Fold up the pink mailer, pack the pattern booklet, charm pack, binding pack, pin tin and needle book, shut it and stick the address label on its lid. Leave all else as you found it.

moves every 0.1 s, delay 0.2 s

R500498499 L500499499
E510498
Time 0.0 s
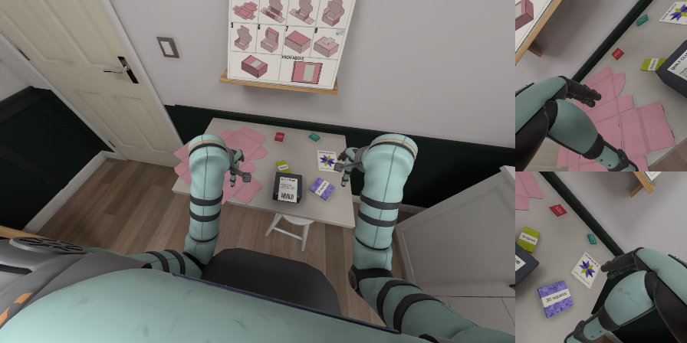C555 R565608328503600499521501598080t513490603i518589604m503589605e564618255 L482612328501600500478500402081t513510603i518411604m503410605e458622262 E512553

R499499499 E535494
L499498499 E568488
E598482
E616479
E618479
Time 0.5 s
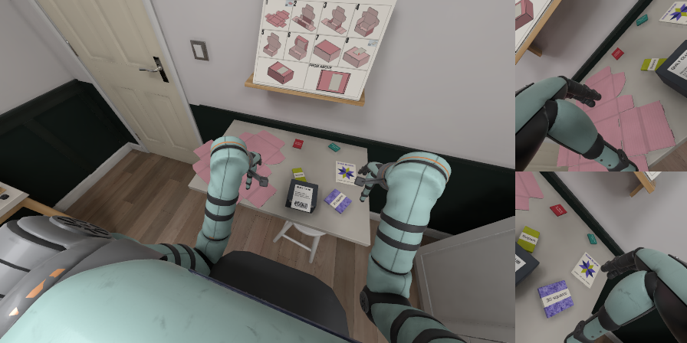C553 R582609314502600498538501592080t513490603i518589604m503589605e568619242 L500612329501600500461500408081t513510603i518411604m503410605e465623269 E522551

E601482
E570487
hold
hold
hold
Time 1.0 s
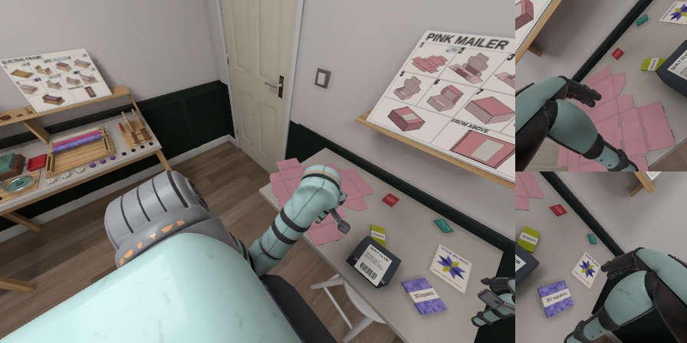C546 R613611258501600497580501560080t513490603i518589604m503589605e564621204 L551615313501600499419500441081t513510603i518411604m503410605e490625280 E553545

hold
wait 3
E490501
E467502
E435503
E403503
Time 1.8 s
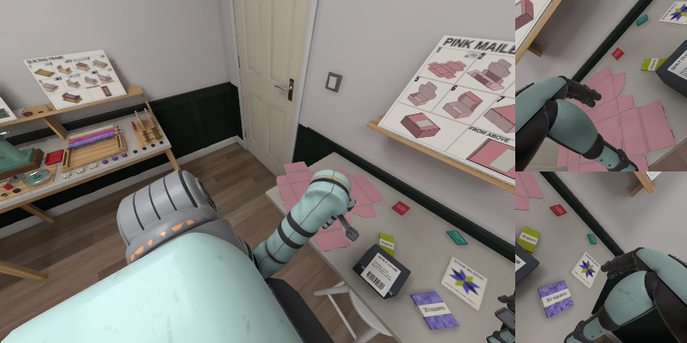C546 R614611256501600497582501558080t513490603i518589604m503589605e564621202 L553615312501600499418500443081t513510603i518411604m503410605e491625280 E555545

E379504
E367505
E370505
E388504
E418503
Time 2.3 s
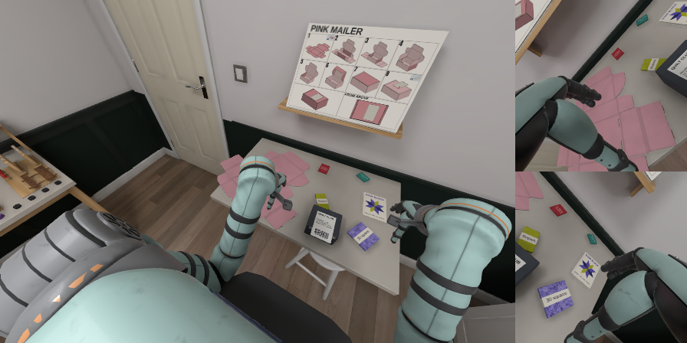C548 R586610309502600498542501591080t513490603i518589604m503589605e568621238 L505614328501600500457500410081t513510603i518411604m503410605e467624269 E525546

hold
hold
R500498499
hold
hold
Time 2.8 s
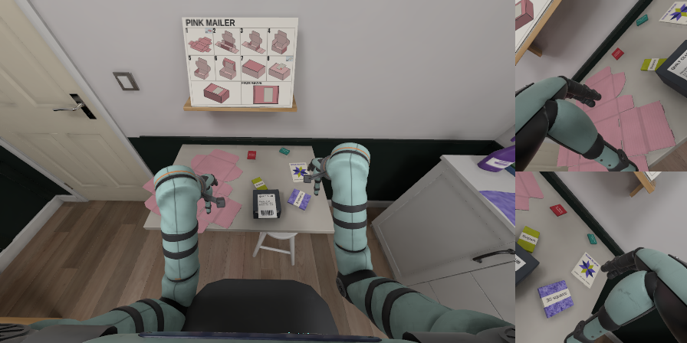C549 R545610338503600499501501600080t513490603i518589604m503589605e558620266 L463614322501600500498500400081t513510603i518411604m503410605e453624253 E501547

hold
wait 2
Le489501503
Le480502506
hold
hold
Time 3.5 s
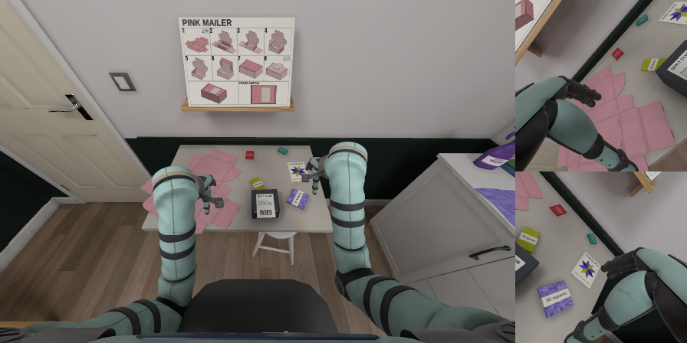C549 R544610338503600499500501600080t513490603i518589604m503589605e558620266 L463614321501600500499500400081t513510603i518411604m503410605e451624253 E500547

hold
hold
B500502500
B501509500
B502518500
B503528500
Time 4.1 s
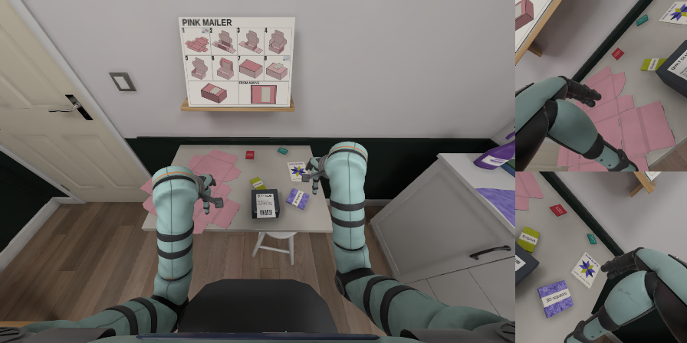C549 R544610338503600499500501600080t513490603i518589604m503589605e557620266 L463614321501600500499500400081t513510603i518411604m503410605e448624254 E500547

B504537499
B505545499
B506552500
B507557500
B507561499
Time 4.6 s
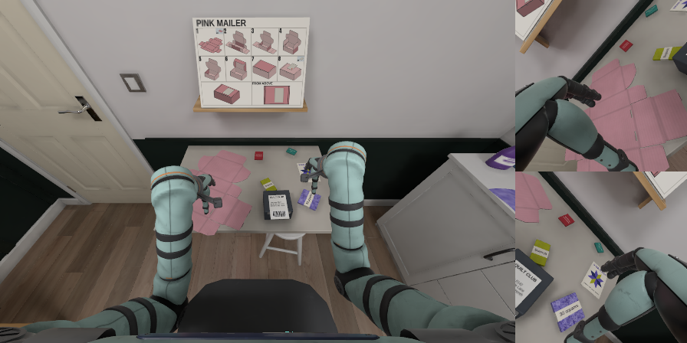C549 R543610338503600499500501600080t513490603i518589604m503589605e556620267 L462614321501600500499500400081t513510603i518411604m503410605e447624254 E500547

B507564499
B507566499
B507567499
B507565499
B507562499
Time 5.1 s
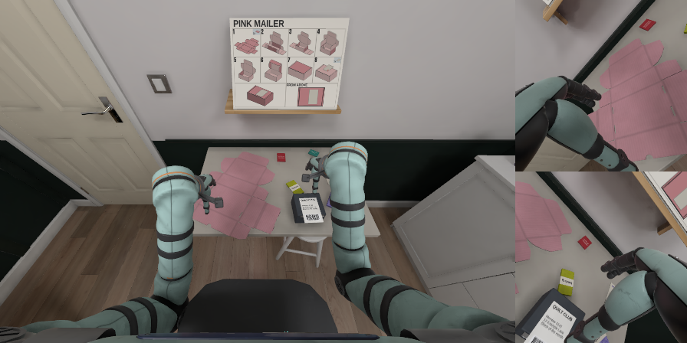C549 R544610338503600499500501600080t513490603i518589604m503589605e554620267 L462614321501600500499500400081t513510603i518411604m503410605e444624254 E500547

B506558500
B506553500
B505546499
B504538499
B503529500
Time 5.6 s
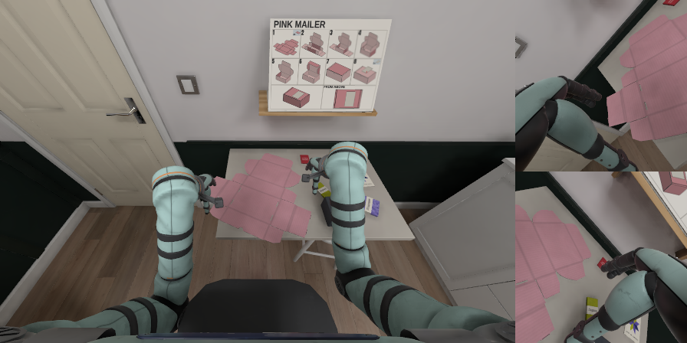C549 R544610338503600499500501600080t513490603i518589604m503589605e559620266 L463614321501600500499500400081t513510603i518411604m503410605e449624254 E500547

B503520500
B502511500
hold
hold
hold
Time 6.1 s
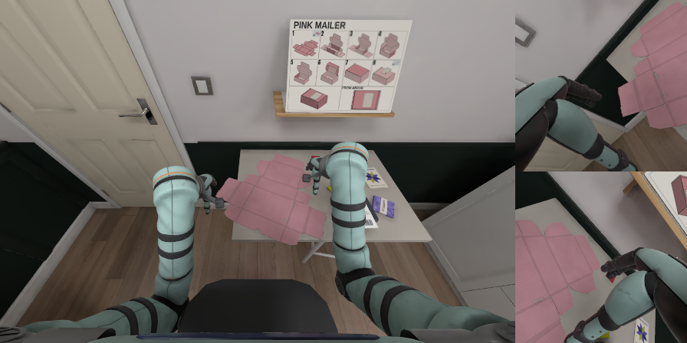C549 R545610338503600499500501600080t513490603i518589604m503589605e560620266 L464614321501600500499500400081t513510603i518411604m503410605e450624254 E500547

hold
hold
hold
hold
hold
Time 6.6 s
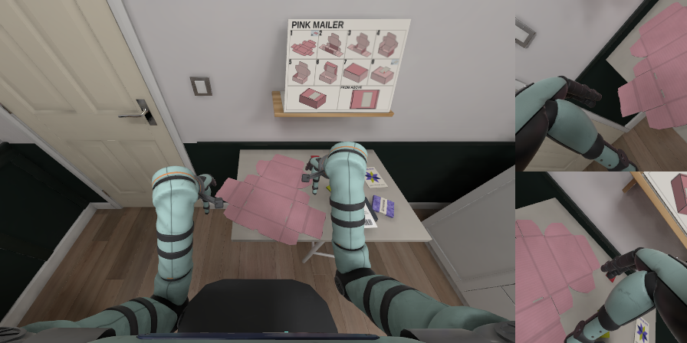C549 R544610338503600499500501600080t513490603i518589604m503589605e558620266 L463614321501600500499500400081t513510603i518411604m503410605e448624254 E500547

hold
R500500499 L500500499
R500505499e514505503 L500505499e489507504
R499512499e522512506 L499512499e482514508
R500518500e521518507 L499518500e487520507
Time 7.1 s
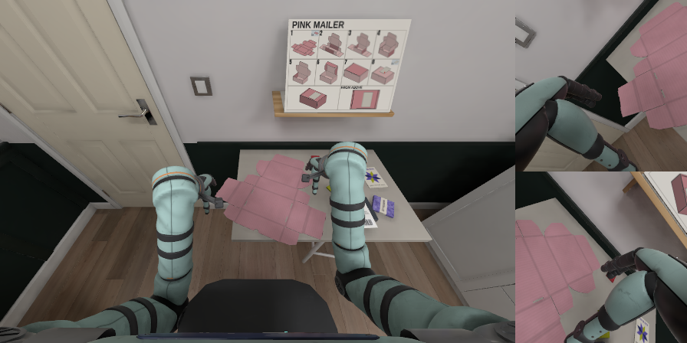C549 R544610338503600499500501600080t513490603i518589604m503589605e558620266 L463614321501600500499500400081t513510603i518411604m503410605e447624254 E500547

R500522500e522519506 L500522500e493522503
R500525499e523519504 L501525499e495523500
R500523499e518519504 L500523499e498523500
R500520498e509520505 L500520499500500500500e502522502
R500519498499500500500e502522504 L500519499e504522503
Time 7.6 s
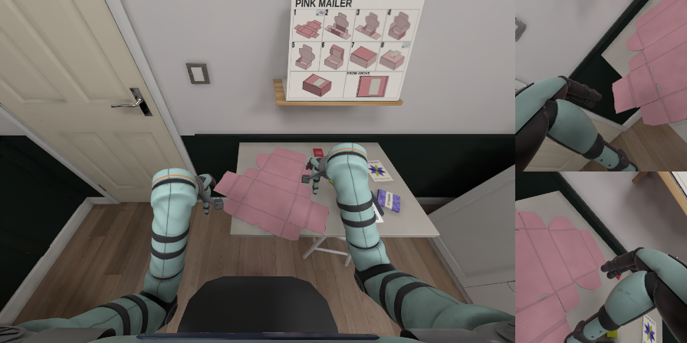C550 R544611335504600499500501600080t513490603i518589604m503589605e571620265 L463615319501600500499500400081t513510603i518411604m503410605e440626252 E500547

R500518499e498523504 L499518499e503522503
R500518500e497523504 L499518499e499521504
R499519500e499523503 L500520499e494521505
R500518499e502522504 L500519499e497522505
R500517499e507521506 L500517499e503522504
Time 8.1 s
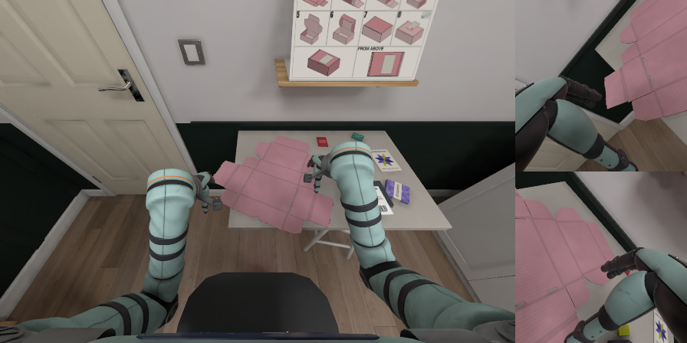C553 R544610330503600498500502600080t513490603i518589604m503589605e573618262 L463614313501600500499500400081t513510603i518411604m503410605e441624248 E500547

R500518499e508520506 L500517499e508522502
R500517499e503522505 L500517499e512522501
R500514499e496523506 L500516499e524522499
R500509498501500500500e489524508 L500513499499500500500e532520501
Re491515506 L500507499e519511502
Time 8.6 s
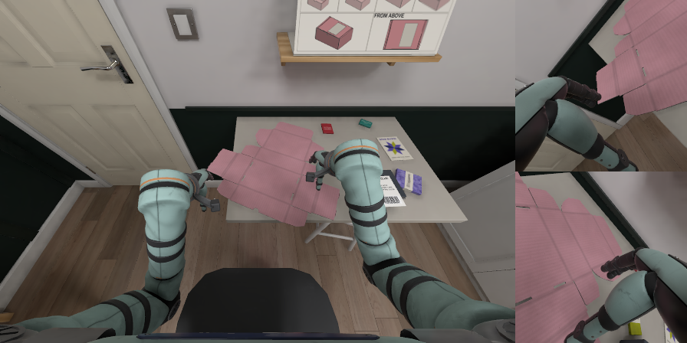C555 R544608324503600498501502600080t513490603i518589604m503589605e575617258 L463612307501600500499500400081t513510603i518411604m503410605e443624243 E500547

R499499499 Le504503501
hold
hold
hold
R501500500 L500500503500501500500m500501500
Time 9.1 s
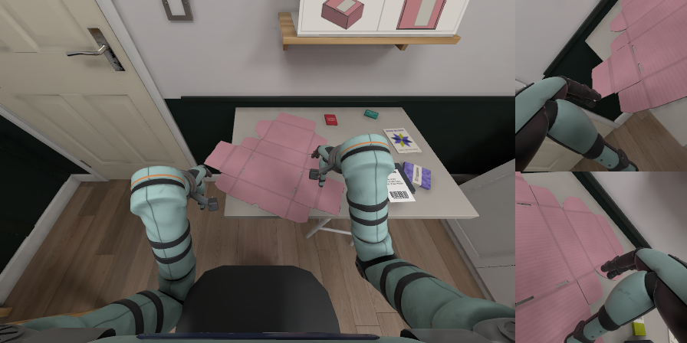C557 R544604320503600499501501600080t513490603i518589604m503589605e571617257 L463609303501600499499499400081t513510603i518411604m503410605e452622239 E500547

R508501504498500500500t500506501i500494501m500494500 L504501521499507500500t500494501i500506501m500506500e484497524
R516502507497501500500t500511501i500489501m500488500 L507501540497513501500t500489501i500511501m500512500e465492546
R519503509496502500500t500511501i500487501m500488500 L507501548497515501500t500488501i500513501m500512500e449484554
R519503509496502500500t500512500i500489500m500488500 L506500548497515501500t500488500i500511500m500512500e444477552
R519503508496502500500t500511500i500489500m500488500 L505500548498516500500t500489500i500511500m500511500e461473546
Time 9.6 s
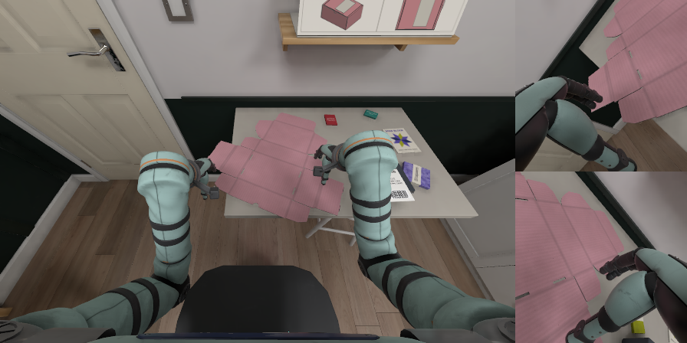C557 R546605322503600497501503600080t513493604i518585605m503586605e573616258 L464610310500600498491498400080t513507604i518415605m503414605e444621250 E500547

R518503508496502500500t500504500i500498500m500498500 L507499549498516500500t500495500i500502500m500502500e482474540
R519503508496501500500t501517498i500490499m500494499 L507499549498516500500t501482498i500511499m500506499
R519503508497501500500t500503500i500498500m500497500 L506500548498516500500t500497500i500502500m500503500
R517504507497502500500t500512499i500491499m500494499 L507500548498515500500t500487498i500509499m500507499
R515506506497502500500t499496500i500502500m500499500 L507499549499515500500t499505500i500498500m500501500
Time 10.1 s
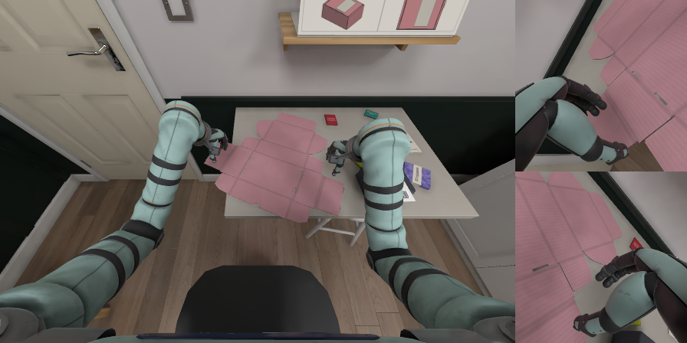C557 R558608327502599488504512599047t513510605i518569606m503571605e578614260 L468611340495599490460489409046t513489605i518431606m503429605e429607275 E500547

R511510505498501500500 L507499549499516501500
R508513503 L506501546499515501500t500507501
R507513502499500500500 L504513533500511500500i500498500
R507512501499500500500 L502524519501507500500
R504507500 L500517508
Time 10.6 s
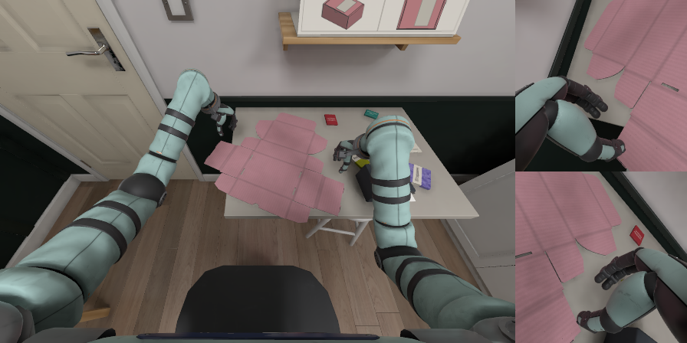C557 R566613330502599483506517598042t512512604i518567605m504567605e582613259 L471612367490599486435483426042t512487604i518433605m503433605e434587293 E500547

L499505501501501500500
hold
L500499498
hold
hold
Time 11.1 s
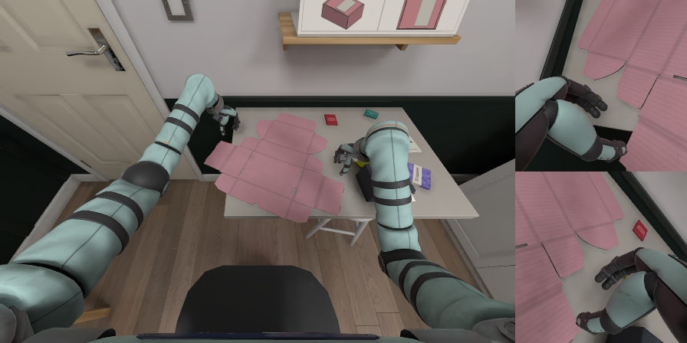C557 R568617331502598482506518598043t512512604i518567605m503567605e584613257 L472619372489599487430483430044t513489605i518433605m503433605e437583295 E500547

R499498499 L500498498
R498497498 L500497498
hold
hold
hold
R500513500 L499513498
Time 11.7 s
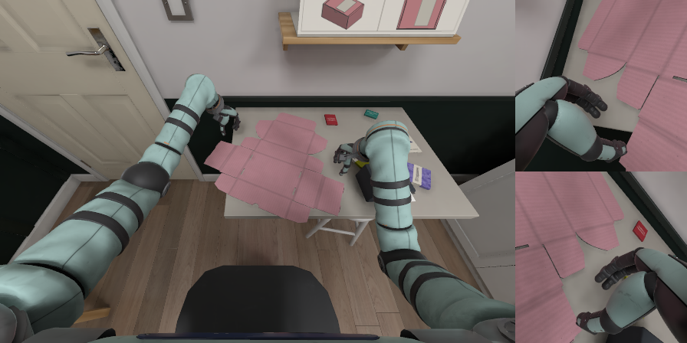C557 R567617331502598482506517598043t512512604i518567605m503567605e584613257 L472619372489599487431483430044t513489605i518433605m503433605e437584295 E500547

R499527500 L500527499
R499532500 L501532499
R499530500 L503530499
R498520499 L501520497
R496509498 L500509495
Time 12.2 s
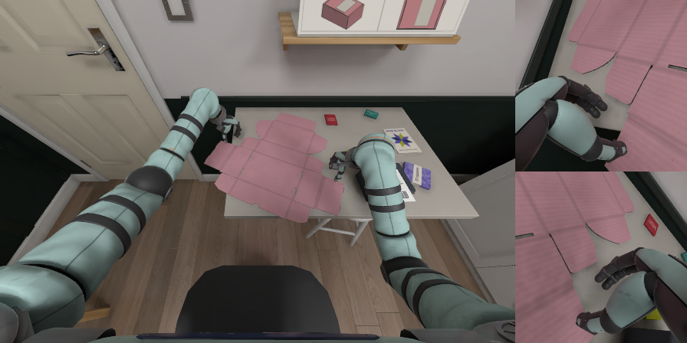C557 R567629331502598482506518598043t512511604i518568605m503567605e584615253 L472631372489598486431483430044t513489605i518432605m503433605e438586294 E500547

R490502496 L502503490
R487499494 L503500483
R491498492500497500500 L498499476500497500500
R496499492500494500500 L493499470500494500500
R498499492500493500500 L491499469499493500500
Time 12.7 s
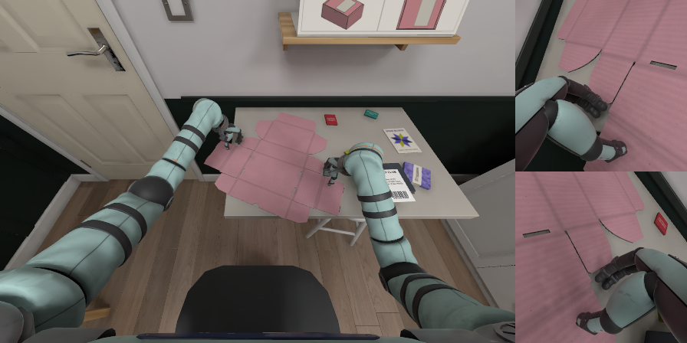C557 R563633330502598482506517598043t512511604i518568605m503567605e583617249 L474635367489599487431484429044t513489605i518432605m503433605e437591291 E500547

R499498492500493500500 L491499471499493500500
R499498493499493500500 L492500470499493500500
R498499493499493500500 L491500468499493500500
R497499492500493500500 L491500466499492500500e494519474
R497499491500492500500 L491501465499492501500e496519472
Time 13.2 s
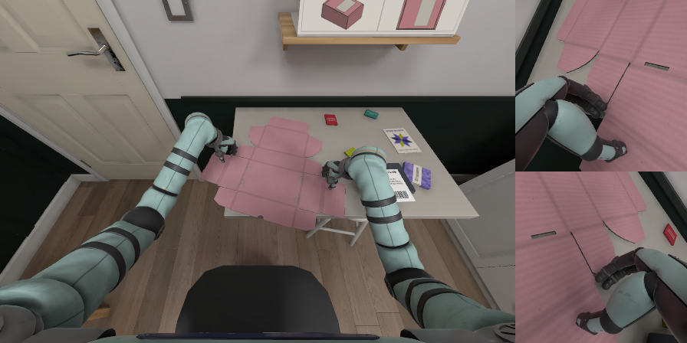C557 R562633326504598482493518598043t512511604i518568605m503567605e585617247 L470635351492599486441484421044t513489605i518432605m503433605e430605277 E500547

R497499491500492500500 L491501465499492501500i500502501
R497499492500492500500 L490502465499492500500
R496499492500493500500i500499500 L491502466498493500500i500502500
R496499493500493500500 L492502469498493501500
R496499494500494500500 L494501473499494501500
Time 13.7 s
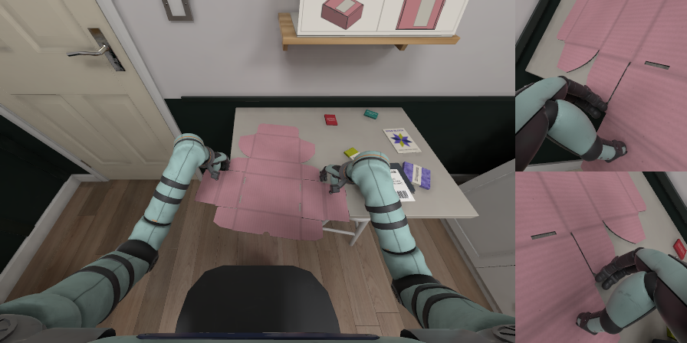C557 R560633322507598484478518596043t512511604i518568605m503567605e588616244 L465635333494599486454485413044t513489605i518433606m503433605e426615261 E500547

R496499494500495500500 L496500476499494500500
R497499494499495500500 L497500479499495500500
R498499495499496500500 L497500483499497501500
R498499497 L498499488499498501500i501499500
R498499498500499500500 L498498493499498500500i500499500
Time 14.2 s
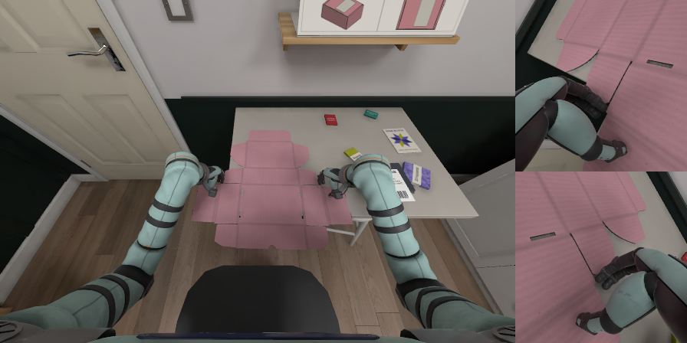C557 R559633319509598484468518593043t512511604i518567605m503567605e590616242 L463636319495599484463484408043t513489605i518433605m503433605e424620249 E500547

hold
R500498499 L499498499
R502495503 L497494502
R505490506 L495487505
R508476506 L491474505
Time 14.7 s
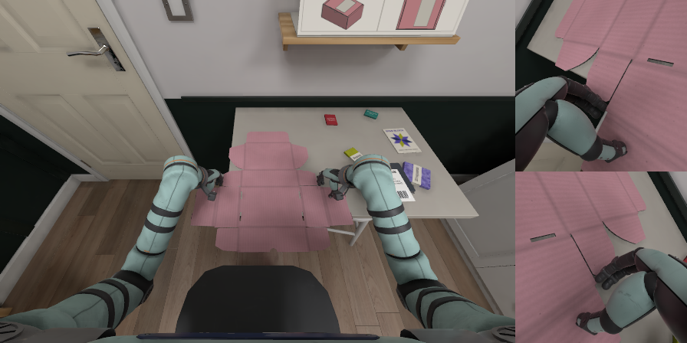C557 R558633319509598484466518592043t512511604i518567605m503567605e590616242 L462636317496598483465483408044t513489605i518432605m503433605e425621246 E500547

R510465504e509489518 L489465502
R507475501 L493475500
hold
hold
hold
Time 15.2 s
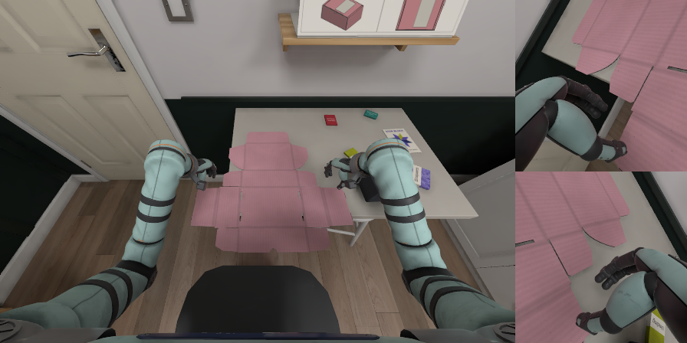C557 R562622321509598484466518592043t512511604i518567605m503567605e594612248 L458624319496599483465483408044t513489605i518432605m503433605e426619253 E500547

B499500500
B491499501
R499498499 B477497503
L500496495501500500500 B468496504
B470496503
B481497502
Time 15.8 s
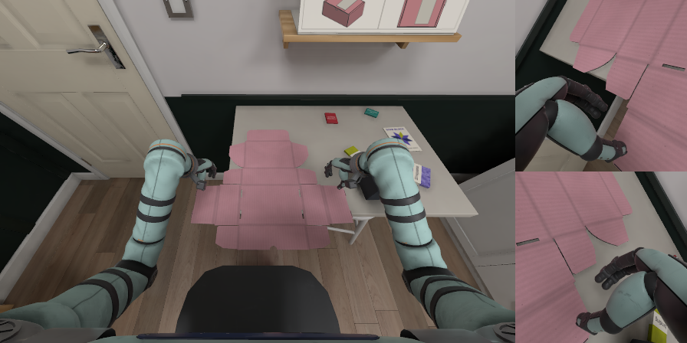C557 R562623320509598483467519592043t512511604i518567605m503567605e594612245 L458625318496598483465482408044t513489605i518432605m503433605e426619248 E500547

hold
hold
hold
hold
hold
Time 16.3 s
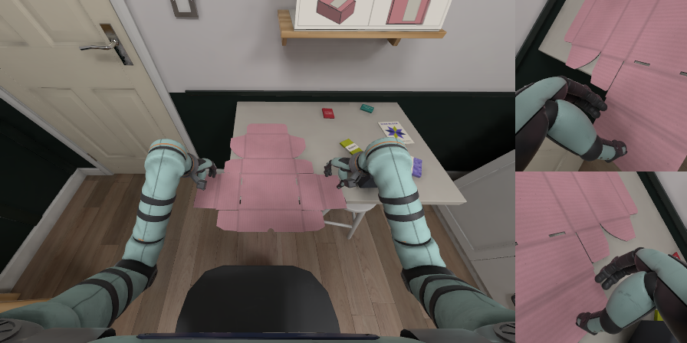C557 R562622322509598484466518592043t512511604i518567605m503567605e593612249 L458624319495599483465483408044t513489605i518432605m503433605e426619253 E500547

hold
hold
hold
Lt509509500i500491500m500492501
Lt514518499i500493501m500480500
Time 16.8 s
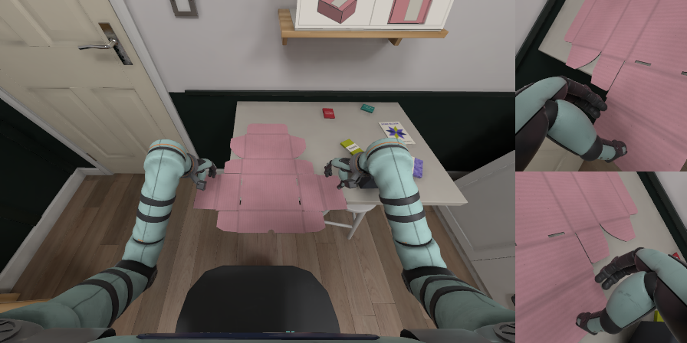C557 R562622322509598484466518593043t512511604i518567605m503567605e594612249 L458624319495599484465483408044t513489605i518432605m503433605e426619253 E500547

Lt514522497i501480497m500480500
R500498498 Lt513523494i502481496m500480498
Lt514520491i502481495m500480495
Lt514516489i502482492m500480493
Lt516509489i502484491m500481491
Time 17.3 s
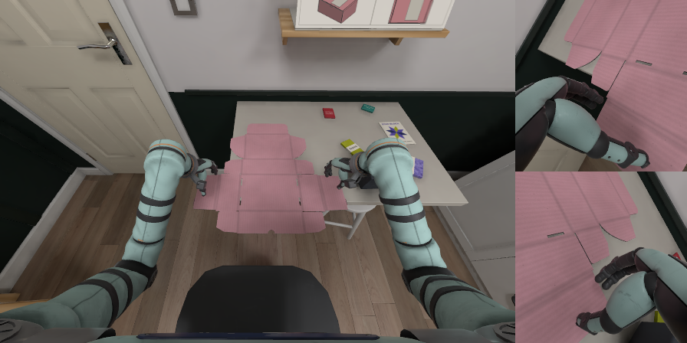C557 R562622321509598484466518592043t512511604i518567605m503567605e594612249 L458624319495599484465483408081t529511602i518414604m503411605e426619253 E500547

Lt516507490i502487492m500484492
Lt514502492i502487490m500489494
Lt511501493i501490490m500492495
Lt513502490m500493495
Lt512499491i500494493m501494496
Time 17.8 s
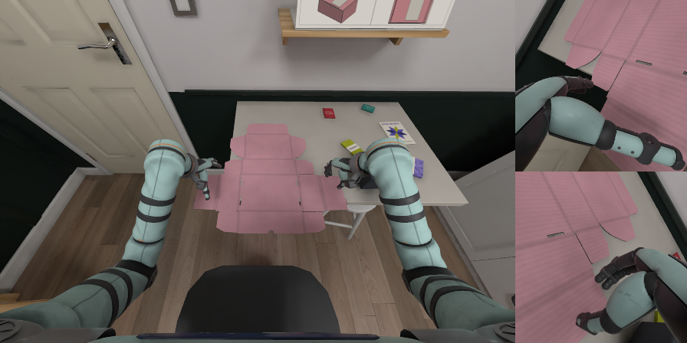C557 R562622321509598484466518592043t512511604i518567605m503567605e594612249 L458624319495599484465483408081t553522590i522389591m503383594e426619253 E500547

R497499498500499500500t501497500i500503500m500503500 L499499500500501500500t511498492i501494493m501495497
R483499494502493501500t501492500i500509500m500509500 L495501504502507498500t511497491i501494493m500496497
R468500490503486502500t500486500i500514500m500514500 L490503509503513496500t509497493i501495494m500496497
R461501488503484503500t500483500i500516500m500516501e486508499 L488504511503515495500t508498494
R460501488503484503500t500485499m500514500e483508499 L488504512504516494500t507498494m500499499
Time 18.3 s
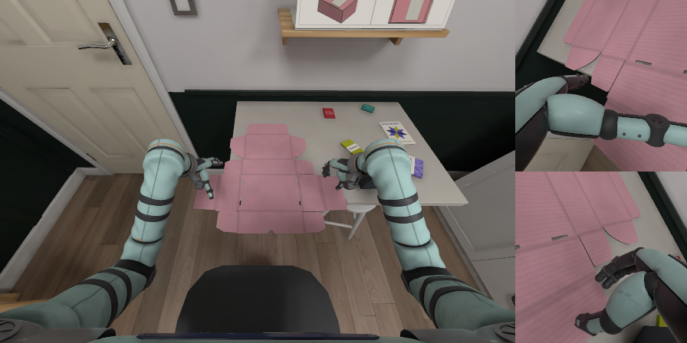C557 R560622321509598485464518592046t513510604i518569605m503569605e593613248 L458624319495599484463483409081t569523578i522382585m504374588e424618253 E500547

R460501488503483503500i500507499e484507500 L488505512504516494500t508498492
R460501488503483504500i500503499e484506501 L489505512504515495500t509498488
R461501488503484504500e483506502 L489505511504515495500t510497486
R460500488503484503500e483505503 L488505511504515495500t509497484
R460501488503483503500e483504503 L488505512504515495500t508496484
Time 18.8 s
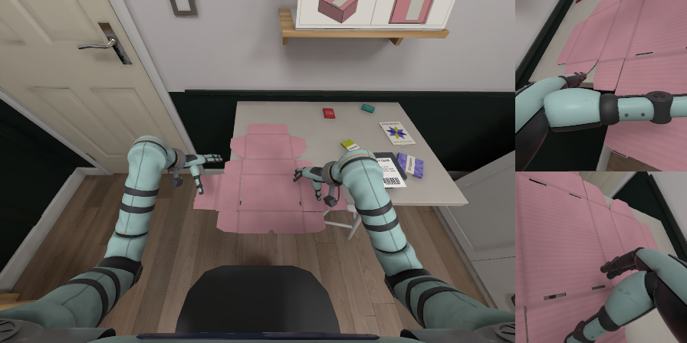C557 R536624314507600494434509575080t513490603i518588605m503589605e585617248 L451628327502600491434495425081t585514567i523379582m504371586e417616254 E500547

R461501488503483504500e483504503 L489505512504516495500t507497484i500499499
R462501487502483504500e482503504 L489505512504516495500t505496488
R464503488502485503500 L489505512504515495500t504496488
R477512492502491502500 L490504511504515495500t504496486
R493522497 L489504511504515496500t503495487i500501500
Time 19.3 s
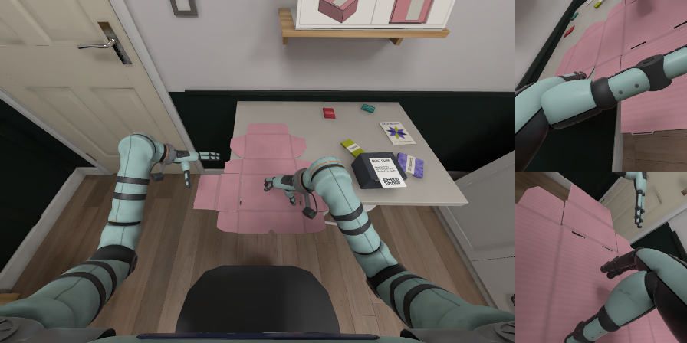C557 R514625308502600501414501550080t513489603i518588605m503589605e575619250 L445632335511599496415507448081t598506545i523379581m504371586e414613258 E500547

R500520499 L489504512504515496500t502496489
R501514498501500501500 L489505512504515495500i500501500
R501507498505500500500 L489505512504515495500
R501503497509500500500 L490505512504515496500
R501504497512500500500e499505480 L494508510504514497500
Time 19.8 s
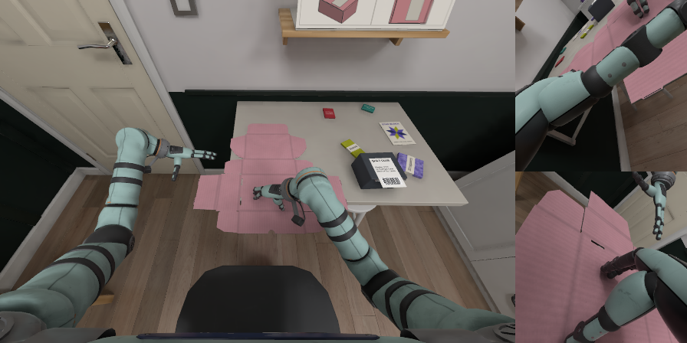C557 R508634306500600504410498543080t513489603i518588605m503589605e572621245 L439636342520598499405519476081t602499527i523380581m504371586e413607268 E500547

R501504497513500499500e500504478 L500512508503512497500
R501504497511500499500e502502481 L508518504501509499500
R502504498509500500500t501501501e503501485 L516521501500506501500
R502504499505500500500t501502501m501501501 L522513500500503501500
L527502500
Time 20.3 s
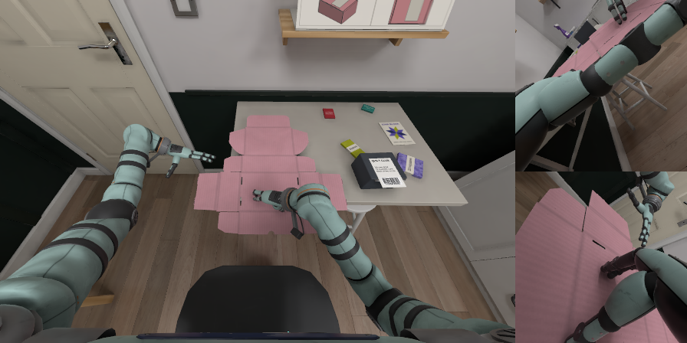C557 R508635306500597524410490542080t512488603i518588605m503589605e573623236 L438643348527596498404527502081t602499526i523380581m504371586e416598281 E500547

L534498500
R501503500 L542498500
L544498500
L543497500
L539496500i500500501
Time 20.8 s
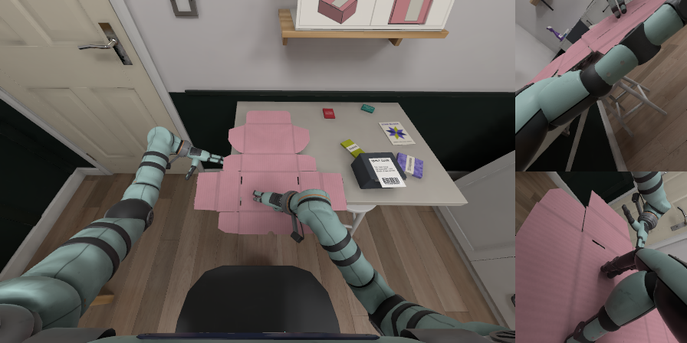C557 R508635306500596529410488541080t512489603i518588605m503590605e573623233 L455646348526596497404526504081t602499526i523380581m504371586e425601281 E500547

L533495500i499502504
R500502500498500499500m500500501 L521496506i500500501
R500501501495500499500t501501501m500499501 L510497512e505486514
R500498501492500499500 L503498508i500499498
R501494501491501499500m501499501 L500498502
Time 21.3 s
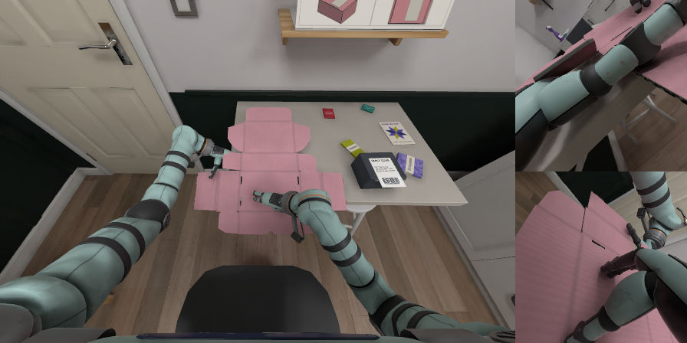C557 R507635305499596529410487541080t513490603i518588605m503590605e573623234 L474645349526596497404526504081t602499526i522380583m504371586e433601283 E500547

R500494502492505499500 Li500499498
R498494502493509499500t499499500e494498513 Li500497496
R497494502494510499500e499497515
R497495502494510499500m499500500e497498513 L500498499
R498496501495510500500m499500499e498498511
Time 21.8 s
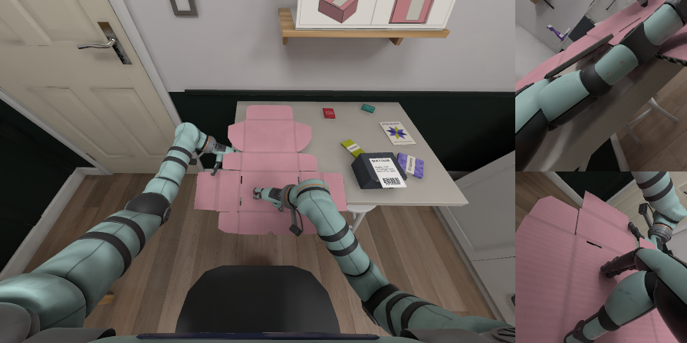C557 R507633306501599515413494549080t513490604i518588605m505589606e571623239 L475645351526596497404526504081t602499526i522381583m504371586e434599284 E500547

R497496501496510500500e501498511
R497497501497510500500e498498508
R498498501497510499500m500501500e497498508
R497497502495512499500e497497511
R497497503495514500500e496497513
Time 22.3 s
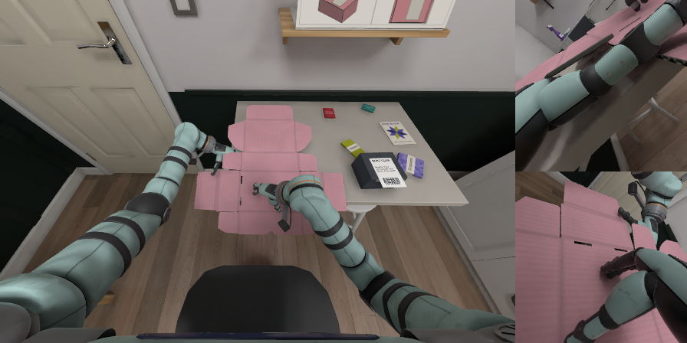C557 R506631307504600506424499565080t513490603i518588605m504589605e570622244 L475645351526596497404526504081t602499526i522380582m504371586e434599284 E500547

R498502502497510500500m499501500e501497509
R500507501
R501508501497500498500m498502500e503497507
R501509501495500496500 L500497499
R500512501494500495500m498502501 L500496499i502495493
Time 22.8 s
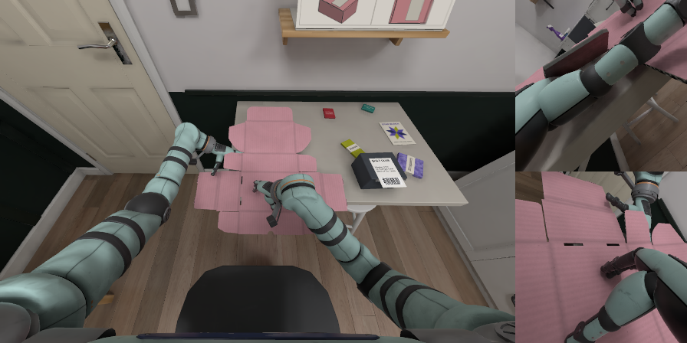C557 R505631308504600499437503577080t513490603i518588605m505588605e570620249 L475645351526596497404526504081t602499526i522380582m504371586e434599284 E500547

R500515500494500495500 L500494499i503495493
Rm498503502 Li503495493
R502511499 Li503495493
Li502495493
Ri500502499m499504503 Li501495492
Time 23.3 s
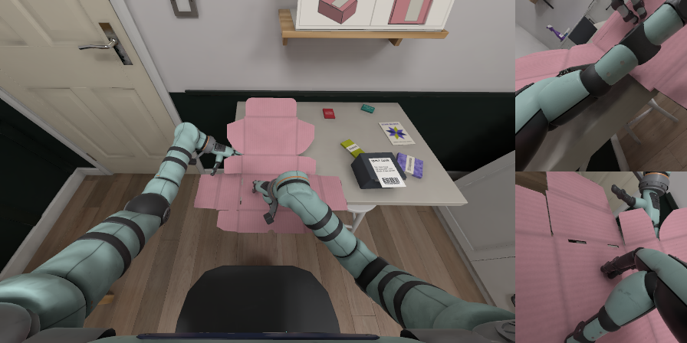C557 R504633309508600495437509577080t513490603i518588605m503588603e569620252 L474645351526597498404526504081t602499526i523379581m504371586e434599285 E500547

Li499495492
L501496499i498495492
R502512500m499505503 L500492497i498495492
R502513500i500502499 L500488494i499496493
L500487491i501499497
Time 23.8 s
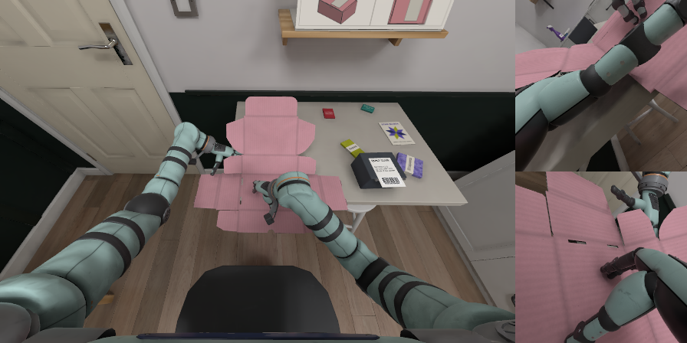C557 R504633309507600496437508577080t513490603i518587605m503589604e569620252 L474644351526596497404526504081t602499526i522375576m504371586e433599285 E500547

Rm499506502 L500486490i504501501
R502514500m499506501 L500488489i507502503
R502514500495499495500 L500490488i509501501
R501515499499499490500 L499492487i508500498
R500515499503499485500m499506501 L499494487i505499497
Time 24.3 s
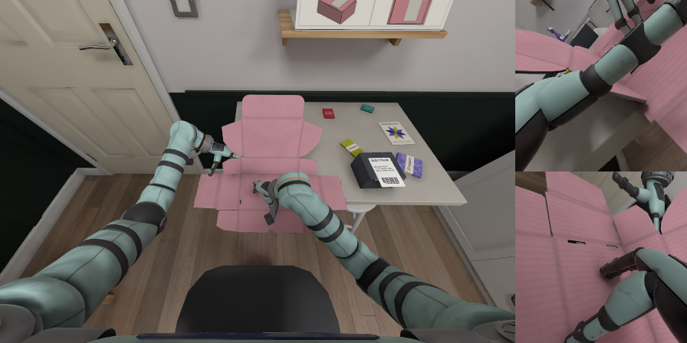C557 R504633309507600497437507577080t513490603i517585605m503589606e569620252 L474638347526597498403526504081t602499526i523376577m504371586e430604280 E500547

R499515499505498483500m499506501 L499496487i501497495
R500514499505498482500 L499498487i498495492
R500514499505498481500i501505498m499507500e494497510 L499500487i496495492
R501514500505499482500m500507500e498494515 L499501487i497495492
R502513501502499487500i503505498e498496511 L499502488i501496492
